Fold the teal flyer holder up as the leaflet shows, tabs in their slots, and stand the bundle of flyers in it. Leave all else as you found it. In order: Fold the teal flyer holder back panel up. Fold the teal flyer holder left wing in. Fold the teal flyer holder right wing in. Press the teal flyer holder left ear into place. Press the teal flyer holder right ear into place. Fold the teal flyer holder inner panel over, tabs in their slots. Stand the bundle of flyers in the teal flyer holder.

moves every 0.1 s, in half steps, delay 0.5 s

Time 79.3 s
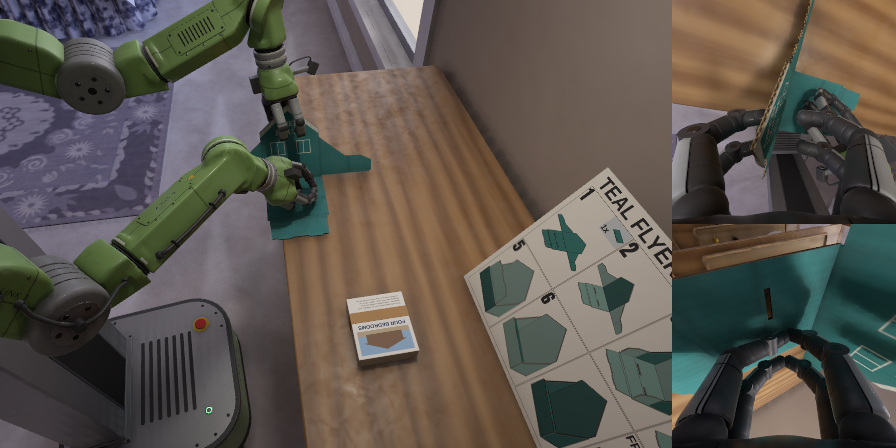C550 R484658402542577547487454588000t517500643i518509648m482506647r482495647e414612307 L475634422510598486533483407022t518518631i518480631m482470630r482518631e400590402

L501496490i500509496m500508497
Lt500494499i500509497m500508498r500492498
Lt500494500m500505500
L500500500t500494500i500508498m500505500r500493499
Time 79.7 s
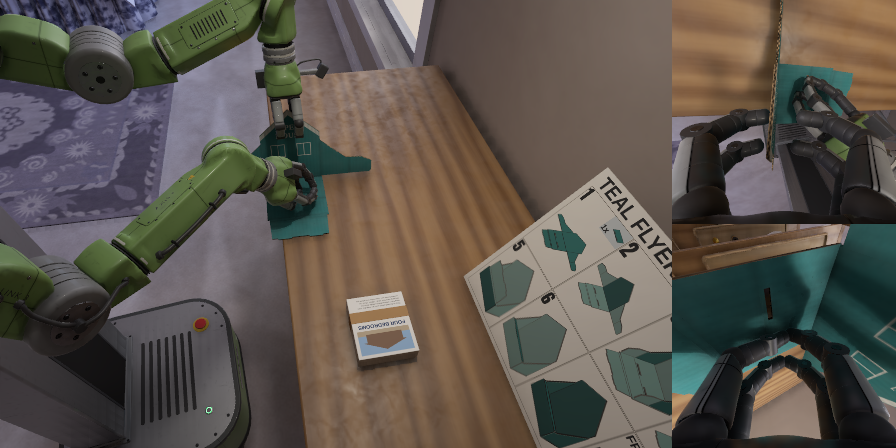C550 R484658402542577547487454588000t517500643i518509648m482506647r482495647e414612307 L477632418504598482517482403022t518521629i518483629m482473629r482514629e404586403

Li500508497r500493497
Lt500502503i500495504m500499505r500508504
Li500493504r500509504
L500502500t500500503i500496504r500505504
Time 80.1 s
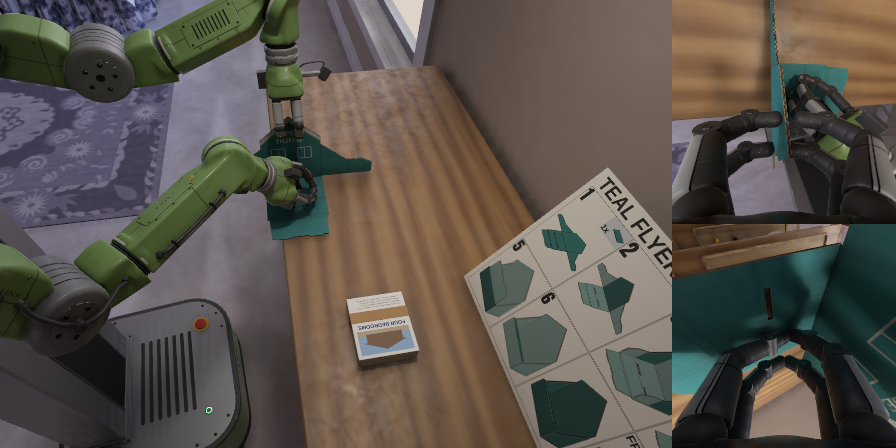C550 R484658402542577547487454588000t517500643i518509648m482506647r482495647e414612307 L477631416504598482515482403008t518515627i518491627m482485626r482507626e404586402

Lt500495501i500499501m500504501r500501501
Lr500499500
Lt500495500m500501500
Lt500496500m500499500
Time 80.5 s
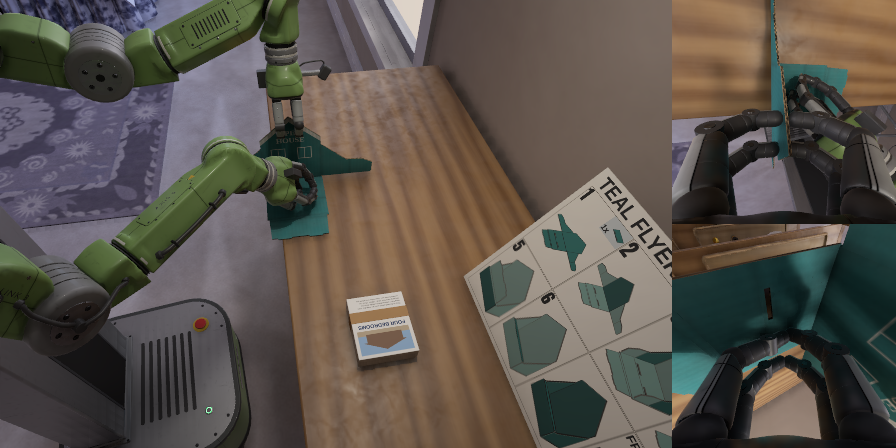C550 R484658402542577547487454588000t517500643i518509648m482506647r482495647e414612307 L477631416504598482516482403006t518512629i518490629m482487628r482509629e404586402

hold
Lt500501499i500504498m500504498r500497498
Lt500496496i500512494m500513494r500489494
Lt500490492i500520487m500521487r500481488
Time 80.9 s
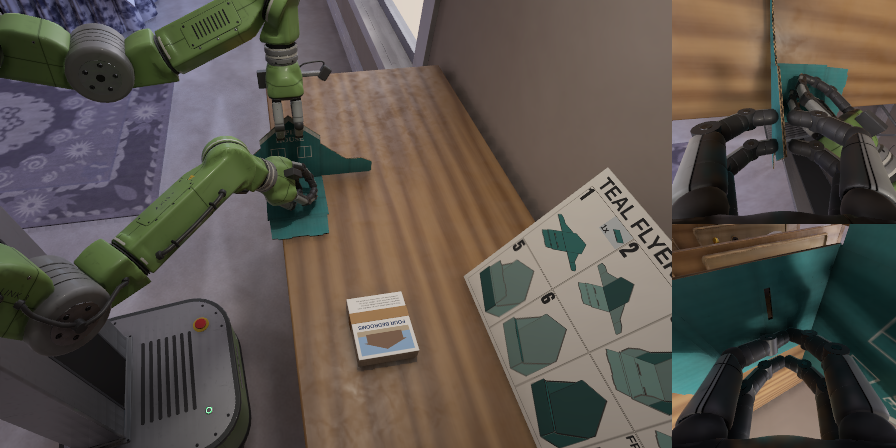C550 R484658402542577547487454588000t517500643i518509648m482506647r482495647e414612307 L477631416504598482515482403006t518508631i518487631m482488631r482513631e404586402

Lt500486489i500522484m500523483r500478485
Lr500482488
hold
hold
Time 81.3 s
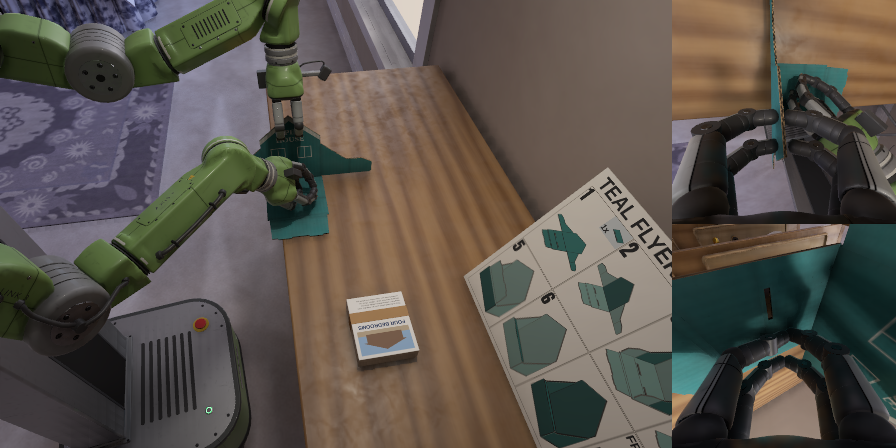C550 R484658402542577547487454588000t517500643i518509648m482506647r482495647e414612307 L477631416504598482515482403002t518506630i518488630m482488630r482511630e404586402

L501500498
L501504498498500499500
L501508498
L501512498
L501510498
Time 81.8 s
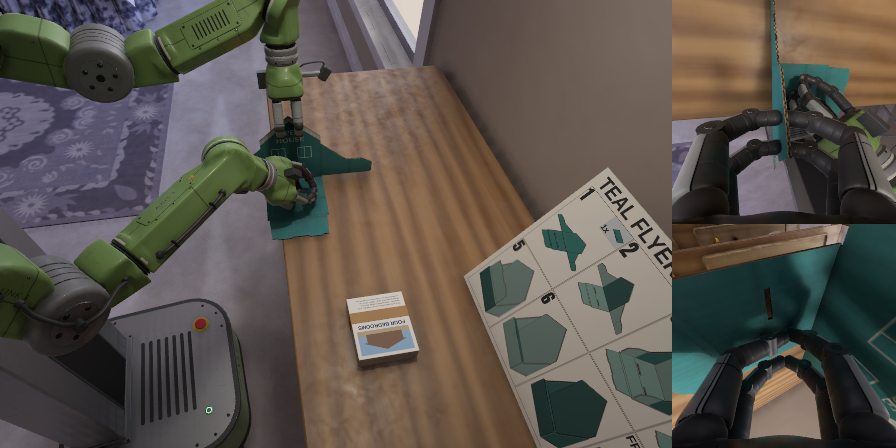C550 R484658402542577547487454588000t517500643i518509648m482506647r482495647e414612307 L477631417503599483515483403000t518506629i518491629m482491629r482506627e404586402

R496520499
R496522499
hold
hold
hold
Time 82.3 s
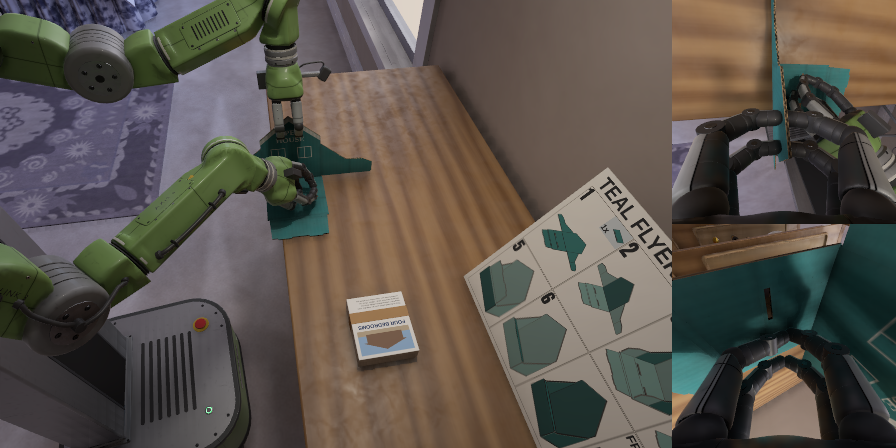C550 R484658402543577547487454588000t517499643i518509648m482506647r482495647e414612307 L477632417504599483515483403000t518506629i518491629m482491629r482506627e404587402

R495512496t501502499i500482492m500486493r500514493
R494502494t501488502i500499497m500502498r500498498
R492492491t501476503i500517499m500521500r500479500
R491484491t501472503i500525499m500527500r500473500
R491478489t501470503r500476501
R490480486500498500500t501476501i500513500
R489480484500496500500t501484500
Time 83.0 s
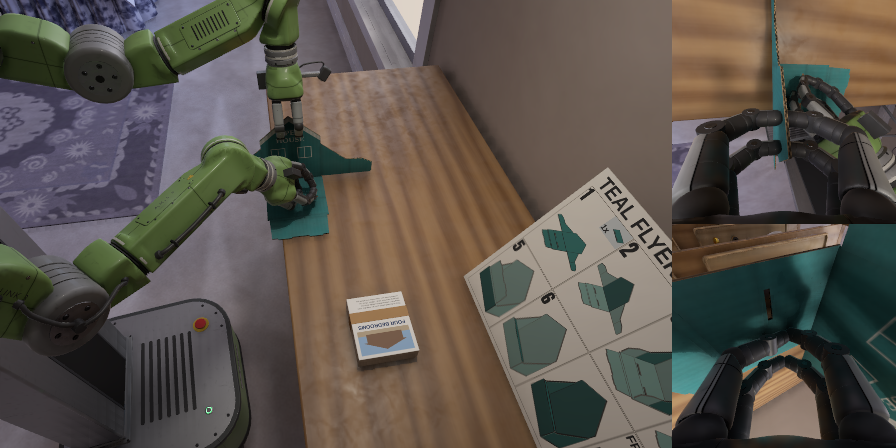C550 R483657402542578547488454588000t517497644i518508647m482506647r482494647e414612306 L477632417504599483515483403000t518506629i518491629m482491629r482506627e404587402

R485482480498494499500 L497504495
R482480477498494499500t500502500 L498500493502500501500
R480480470498492499500t500507500 L497500489508500501500
R478482465498492499500t500508500 L499502483514500503500
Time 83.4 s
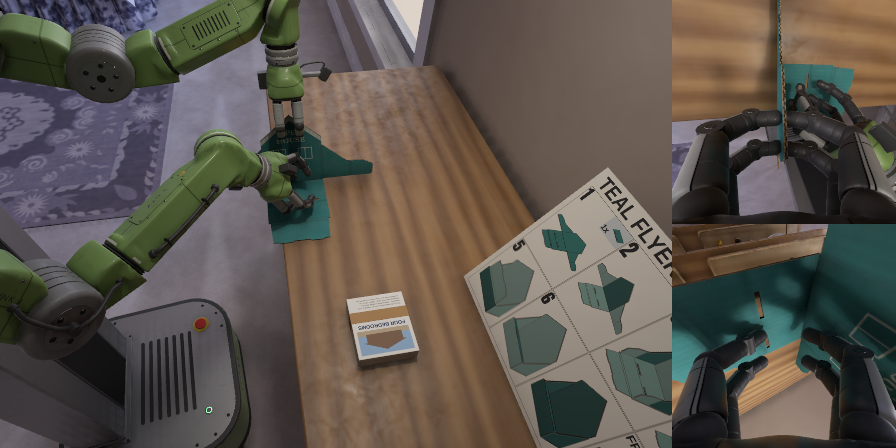C550 R481653399542578547487454588050t518465647i518531646m482532647r482469647e412612304 L477632417504598483515483403000t518505629i518491629m482491629r482506627e404587402

R476484465498492499500 L501502479518500504500
R473486466498492499500 L501504477520500503500
R473488468498492499500 L502508475520500503500
R468490475496490499500 L500510475520500504500
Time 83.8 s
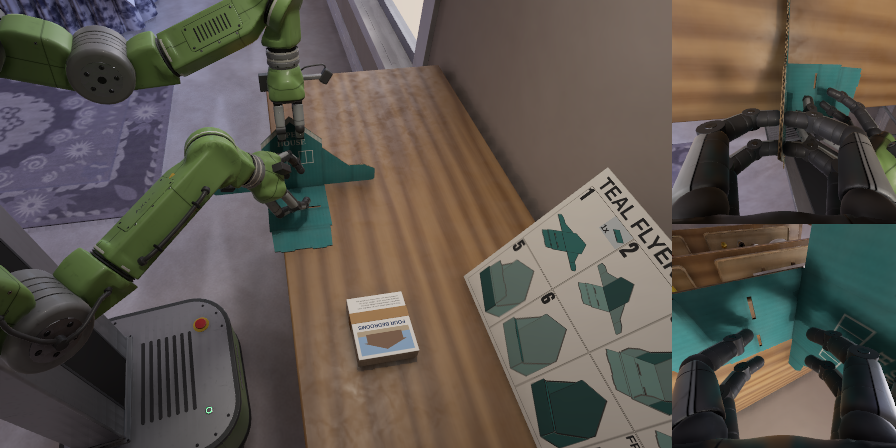C550 R478649394540579547483456588055t519462646i518533646m482533647r482467647e409611299 L478633416503599485515485402000t518505629i518491629m482491629r482506627e404587401

R464492482496488499500 L499512477518500504500i500520486m500521485
R458494486496488499500 L500516481516500503500
R454494491496486501500 L499516485514500503500
R455494496496484501500 L497516491
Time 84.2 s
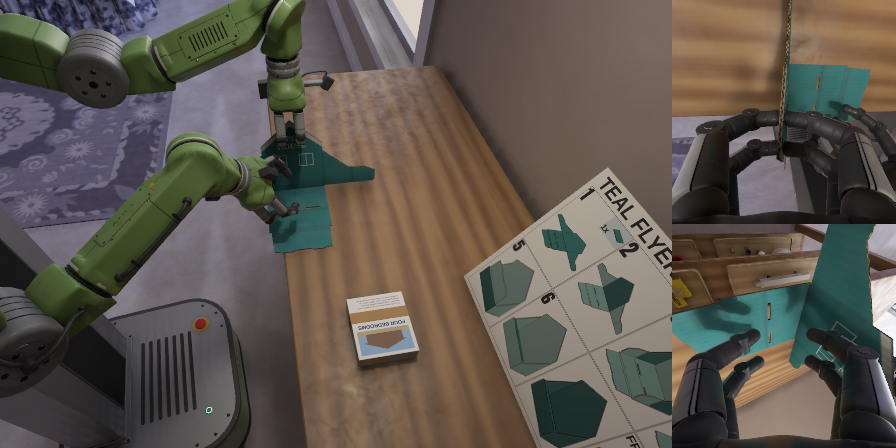C550 R472645387537579549477457587050t519466646i518533646m482533647r482467647e404611293 L478632411502600499515499401000t518505629i518491629m482491629r482506627e403587398

R458498501496486499500 L497516497503500503500
R466500508498488499500
R472500514497490501500
R475498525497492501500 L495514509494500500500
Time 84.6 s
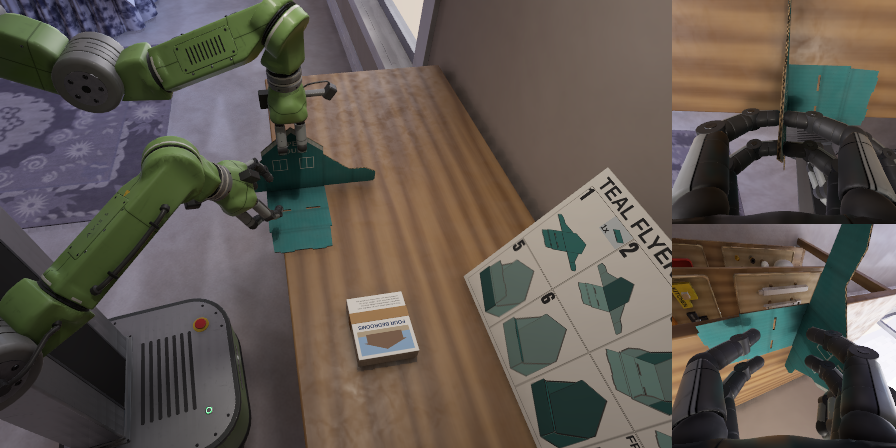C550 R463644383533580550468460586050t519466646i518533646m482533647r482467647e401609287 L479632407500599511515511402000t518505629i518491629m482491629r482506627e404587395

R476500534500494500500 L495514515487500500500
R477502539500494500500 L494512519484500499500
R478502541497494501500 L492510523482500498500
R482500542 L492508523479500499500
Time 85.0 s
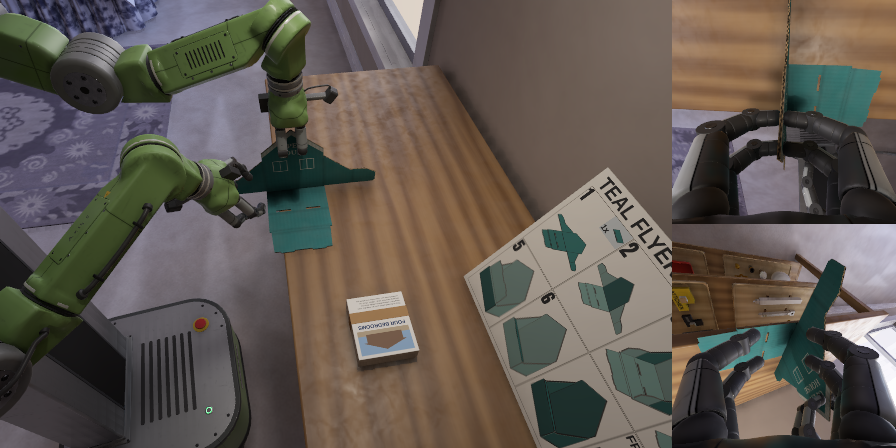C550 R455643384529581551460462584050t519466646i518533646m482533647r482467647e401609284 L479632407500599513515512402000t518505628i518491629m482491629r482506627e404587395

R485502539500496500500 L493506521481500500500
R487504534500496500500 L494506519484500499500
R487504532 L495504515486500497500
R490504530 L496502507
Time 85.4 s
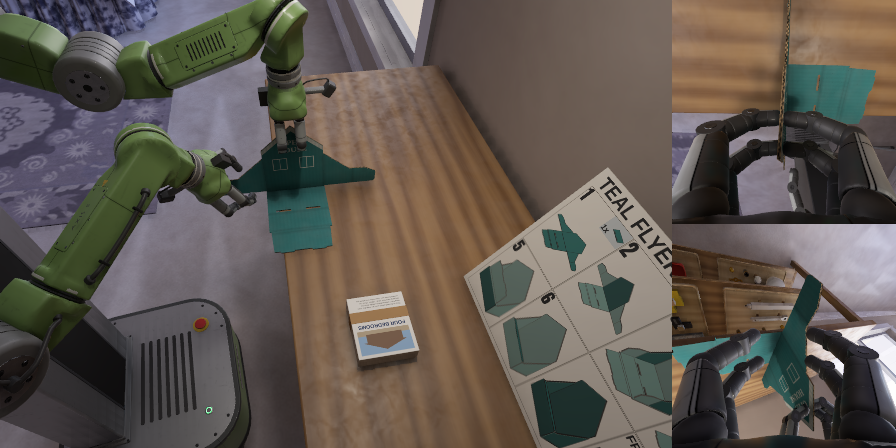C550 R449644393527582551456463582050t519466646i518533646m482533647r482467647e405610289 L478632410502600501515501401000t518505629i518491629m482491629r482506627e403587397

R492506529
R494506525 L498500499
R496506524
R497504522
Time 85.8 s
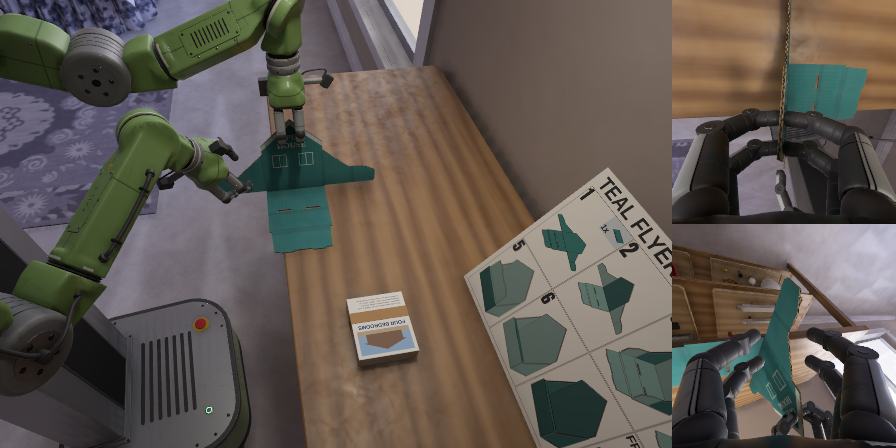C550 R446645401526582551455463581050t519466646i518533646m482533647r482467647e407611295 L478632414503599488515488402000t518505629i518491629m482491629r482506627e404587401

R498504518
R499504510
hold
hold
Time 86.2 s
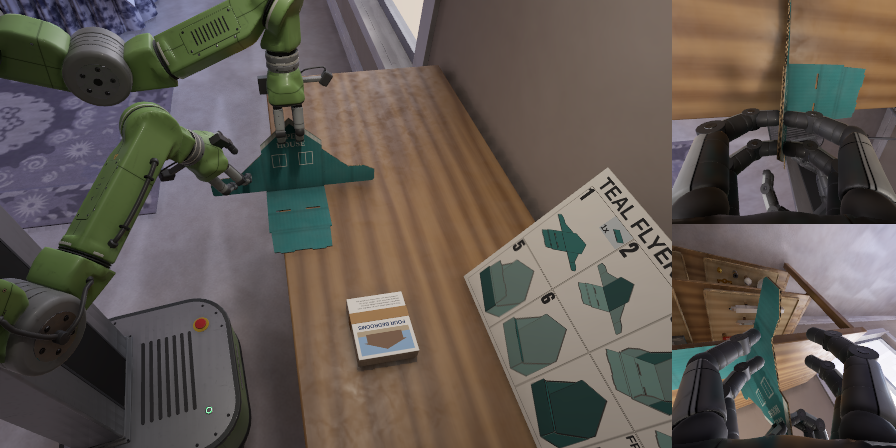C550 R445646407526582551455463581050t519466646i518533646m482533647r482467647e409611300 L478632415503599487515487402000t518505629i518491629m482491629r482506627e403587401

L499500497500500500500
hold
Rr500501500 L498504499
L498506499
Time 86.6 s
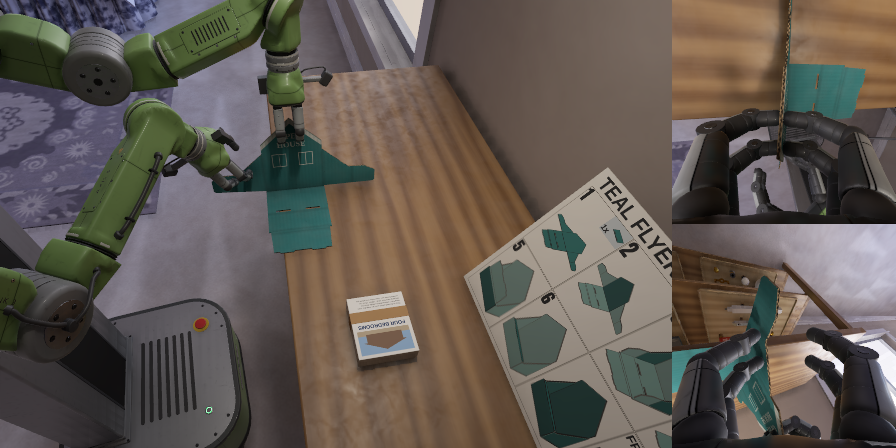C550 R445647410525582551455463581050t519466646i518533646m482533647r482466647e410611302 L478632415503599487515487402000t518505629i518491629m482491629r482506627e403587401

L499508497
hold
hold
hold
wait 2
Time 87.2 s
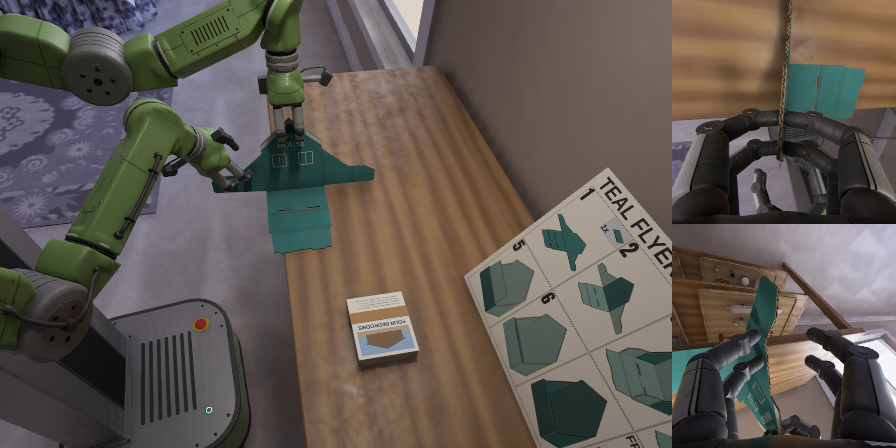C550 R445647410525582551455463581050t519466646i518533646m482533647r482466647e410611302 L478633415503599487515487402000t518505629i518491629m482491629r482506627e404587401

hold
R503518480494498498500r500502499
R505536460490494499500
R506548456486492497500r500501500
R508550458485490495500r500499500
R508528463486484491500
R509504465487476487500r500499500 Lr500483487
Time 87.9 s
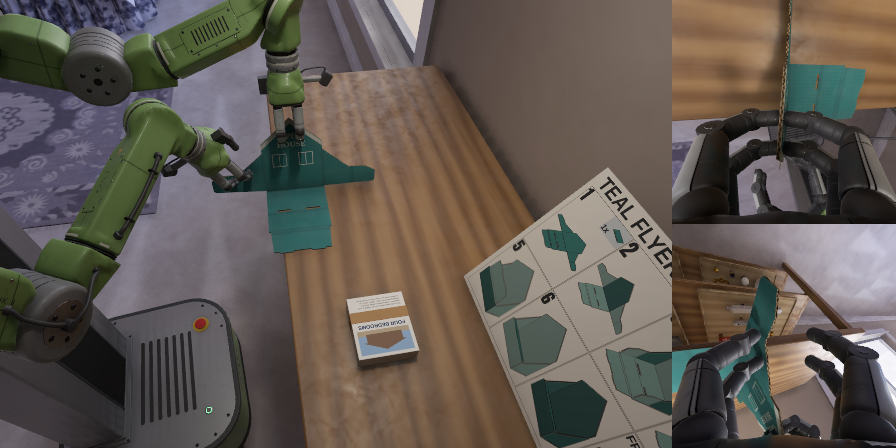C550 R445647409526582551455464581050t519467646i518533646m482533647r482467647e409611301 L478633415503599487515487402000t518505629i518491629m482491629r482506627e404587401

R513492466486474485500
R518488466487472483500
R522488465487472483500i500499500
R528488467487470483500
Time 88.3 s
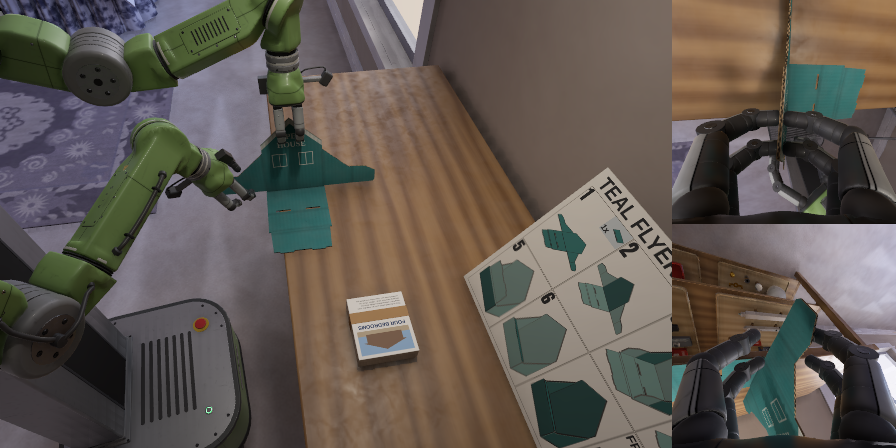C550 R447657400525586544448474581050t519467646i518533646m482533647r482468646e408611297 L478633415503599487515487402000t518505629i518491629m482491629r482506627e404587401

R532488473486470485500i500498500
R535488478484470484500
R537490483484470484500i500498500m500498500
R537490489486470485500
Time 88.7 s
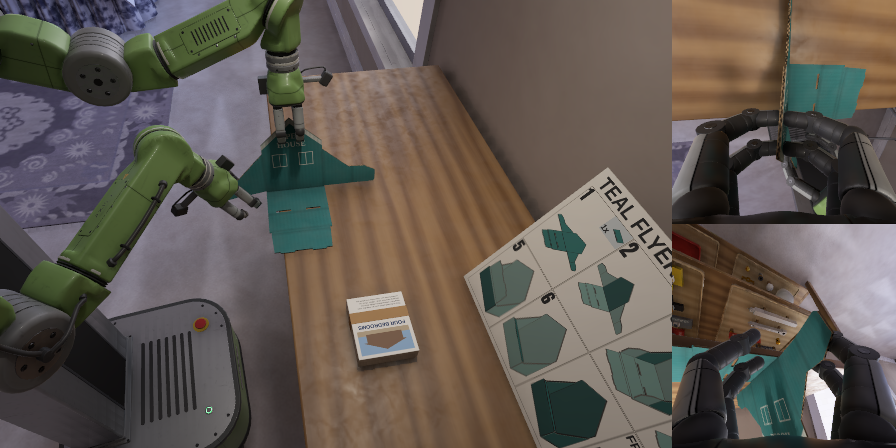C550 R450656392526588541429489570052t519467646i518535647m482533647r482467646e406610293 L478633415503599487515487402000t518505629i518491629m482491629r482506627e404587401

R536492493486470485500i500499500m500497500
R535492497486472485500
R534492501488474485500
R532494504487474487500m500496499
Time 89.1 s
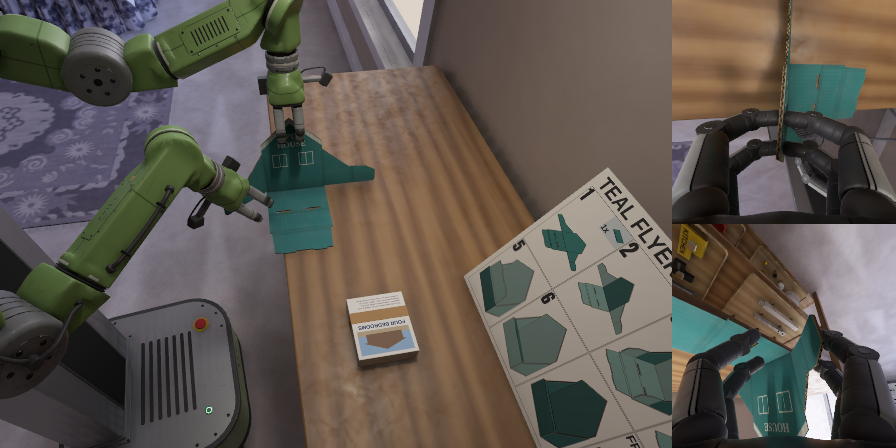C550 R457653387528589537415505552051t519467646i518534647m482535647r482467646e406610294 L478633415503599487515487402000t518505629i518491629m482491629r482506627e404587401

R530496506487476487500i500501500
R527496507489476488500
R522496509491478491500m500497500
R518498508492482493500
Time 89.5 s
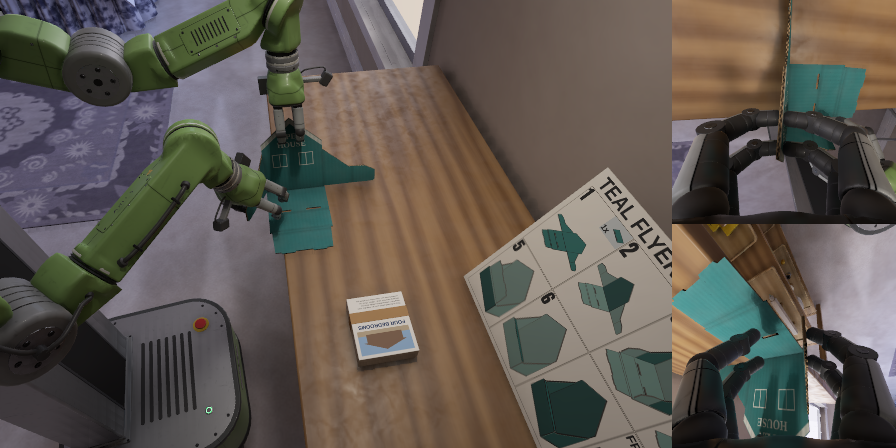C550 R465652385529589535407519530050t519467646i518533647m482534647r482467646e409609299 L478633415503599487515487402000t518505629i518491629m482491629r482506627e404587401

R511498506
R502498501499498497500
R492498497m500498500
R484496497
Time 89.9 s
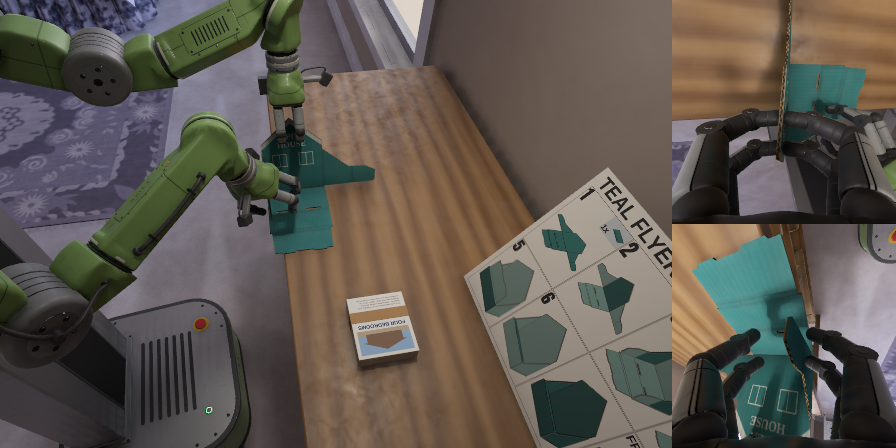C550 R472651387530589533405529510051t519467646i518533647m482533646r482467646e412609304 L478633415503599487515487402000t518505629i518491629m482491629r482506627e404587401

R478494495m500499500
R476490496
R474484496
R476476496
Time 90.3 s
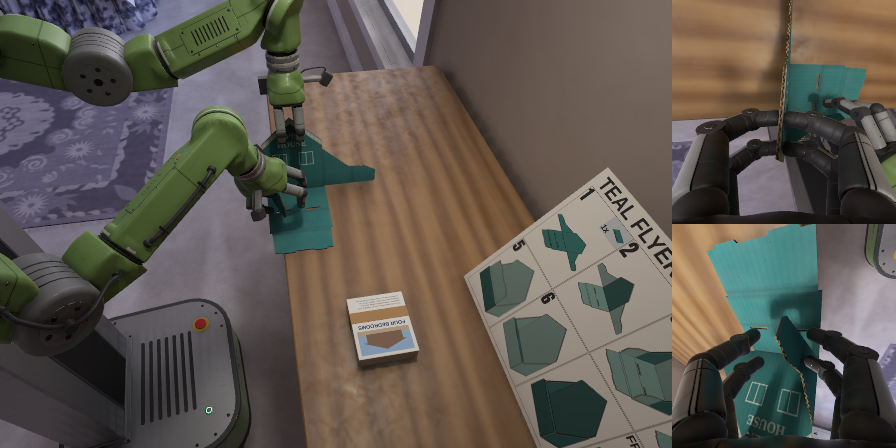C550 R473651388531590532405532503051t519467646i518533647m482532646r482467646e413609305 L478633415503599487515487402000t518505629i518491629m482491629r482506627e404587401

R482470496m500500501
R488470498i500499500m500501500
R496480499 L497508497
R498492499
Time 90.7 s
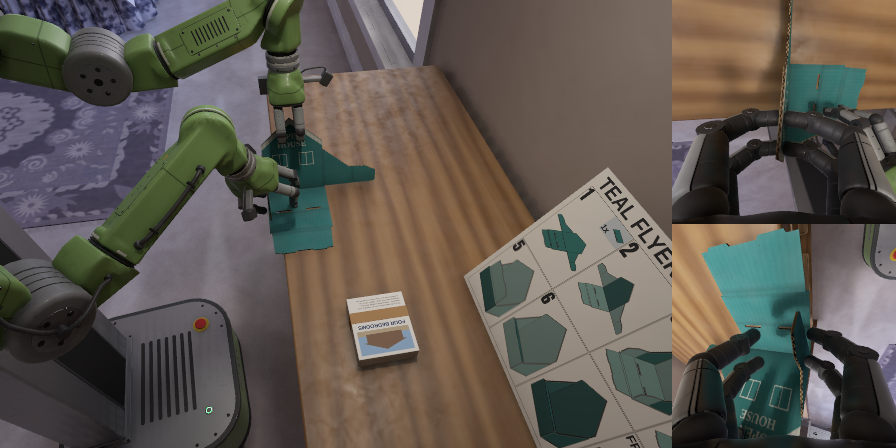C550 R469649387531590532405532503051t519467646i518533647m482532647r482467646e411609302 L478633415503599487515487402000t518505629i518491629m482491629r482506627e404587401

hold
hold
R503482492499494497500t500502500i500497500m500497500r500502500
R507466485495490496500t500504500i500495500m500495500r500504500
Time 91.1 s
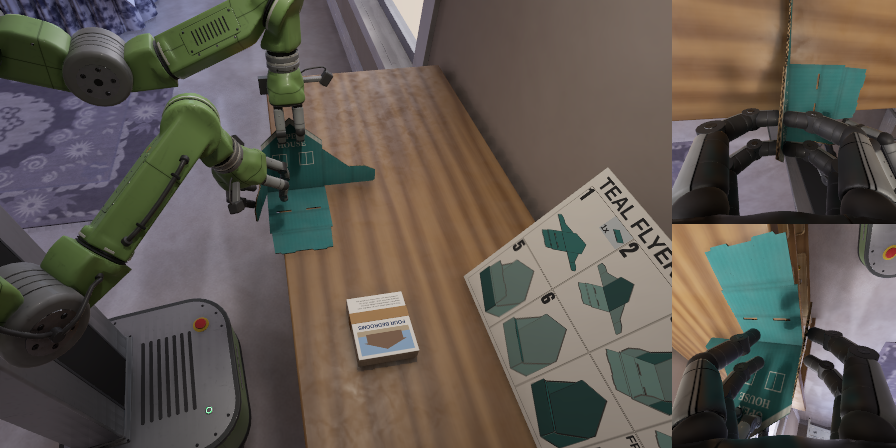C550 R465643386531589532405532503051t519467646i518534647m482532647r482467646e411608302 L478633415503599487515487402000t518505629i518491629m482491629r482506627e404587401

R508472484495486496500t500504500i500495500m500495500
R511482487496484494500t500505500i500501500m500495500r500504500
R516490489494484494500t499500500i500499500m500499500r500501500
R522494490494482494500t500504499i500492498m500494498r500506499
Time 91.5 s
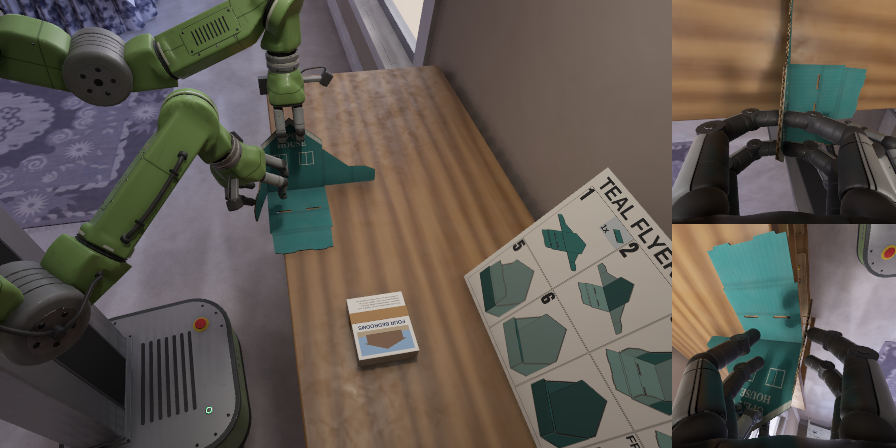C550 R465642386531590532405532503051t519467646i518534647m482533647r482467646e411608302 L478633415503599487515487402000t518505628i518491629m482491629r482506627e404587401

R527498494494480492500t500502500i500497500m500499500r500501500
R533500496492478491500i500497500m500497500r500503500
R541498497492478491500t500506499i500493498m500491498r500508498
R544498500492478491500t500501500i500498500m500499500r500501500
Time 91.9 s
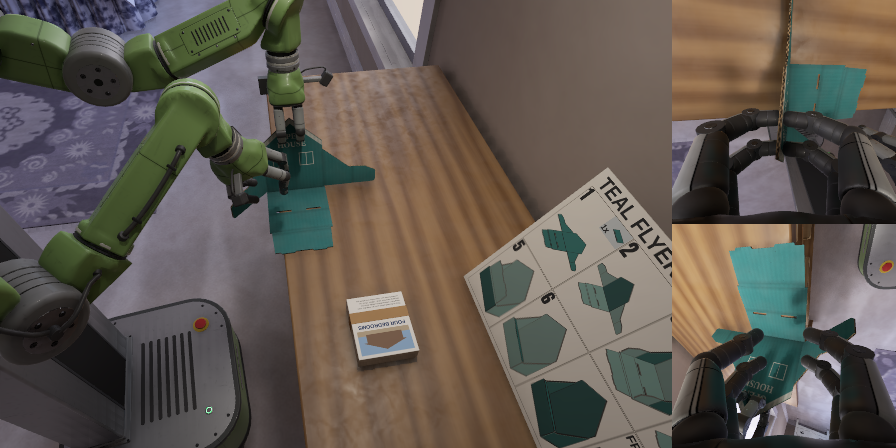C550 R468637383531589532407536491042t519472646i518530647m482527647r482471646e411607302 L478633415503599487515487402000t518505629i518491629m482491629r482506627e404587401

R547498503493476489500t500499501i500501501m500503501r500498501
R549498506493476489500t500497501
R544498508493476489500m500504501
R540498511493474489500
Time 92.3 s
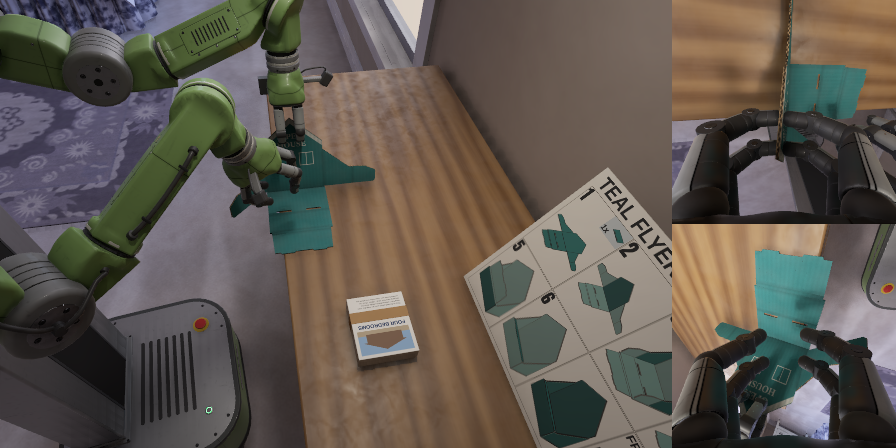C550 R475636382531589532412540474036t519474646i518526646m482524646r482474646e414606305 L478633415503599487515487402000t518505629i518491629m482491629r482506627e404587401

R540500513491474489500
R539500515491476489500
R541502516491476489500
R541502516491474489500
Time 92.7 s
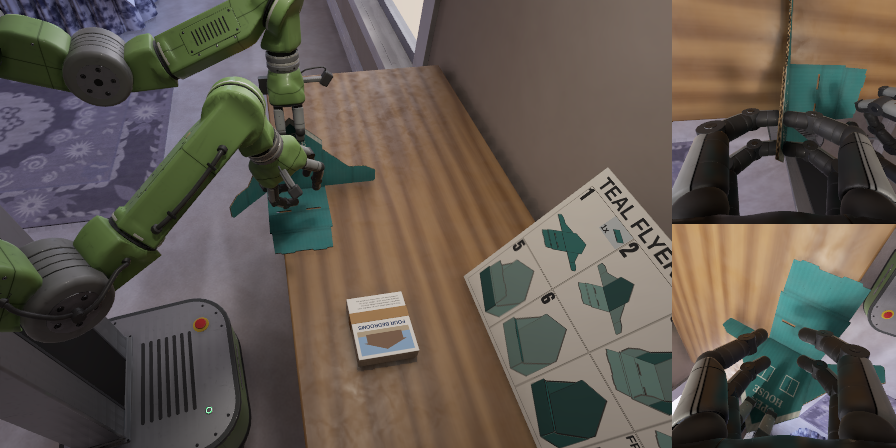C550 R486636383531589533421544457035t519474647i518525647m482525647r482474646e420605310 L478633415503599487515487402000t518505628i518491629m482491629r482506627e404587401

R540502518491474489500
R540504520491474489500
R539504521491474489500
R539504521491476489500
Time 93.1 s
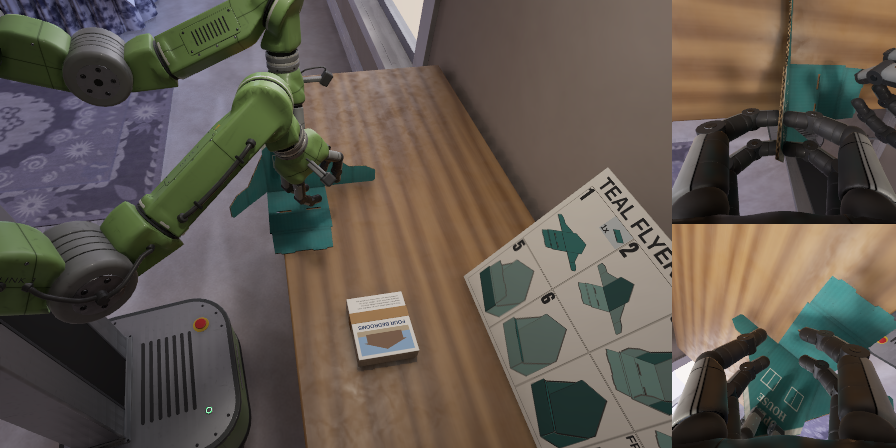C550 R495637386532589533435546439035t519474647i518525647m482526647r482474647e426603316 L478633415503599487515487402000t518505629i518491629m482491629r482506627e404587401

R539504521491476489500
R537504527491476491500
R539506540491478491500
R539508555491478491500
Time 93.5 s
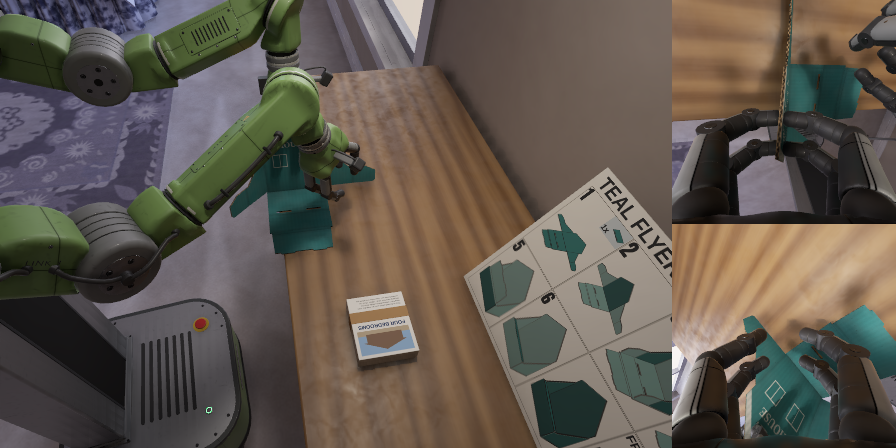C550 R504638390532589533453546424035t519474647i518525647m482526647r482474647e433600321 L478633415503599487515487402000t518505629i518491629m482491629r482506627e403587401

R532510561488478492500
R528512562490480492500
R520514549492482491500
R511518529492484491500
